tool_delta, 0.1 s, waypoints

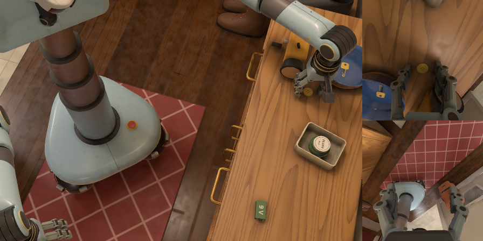R -337 1025 136, -1 100 2, -89 0 -46, 104. L 365 1018 556, 0 100 0, -100 0 4, 50. Camera 1847, 0 91 41, 100 0 0

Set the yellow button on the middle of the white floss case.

R500499500500501500500 L500501503501500501475
